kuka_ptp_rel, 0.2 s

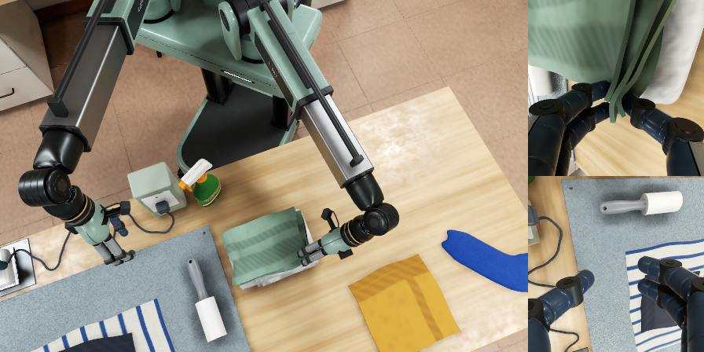R joints -22 104 268 13 -92 -20, 694 149 1154, 10 29 -95, 71 65 27, 40, tips 0 -29 146, 12 28 146, -12 28 146. L joints 52 84 176 39 -90 -99, 527 527 967, 45 -45 -77, -55 55 -63, 6, tips 0 12 147, 12 -12 148, -12 -10 148. Torso joints 707. Camera 700 507 2008, -30 -16 -94, -41 91 -2

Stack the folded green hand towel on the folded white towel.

L: PTP_REL {A1 0.30, A2 -0.09, A3 0.7, A4 0.68, A5 -0.23, A6 -0.29}
L: GRIP(0.0)
L: SET_thumb({thumb_x 0.0, thumb_y 1.8, thumb_z -0.1})
L: SET_index({index_x 0.0, index_y -0.2, index_z 0.2})
L: SET_middle({middle_x 0.0, middle_y 2.9, middle_z -0.6})
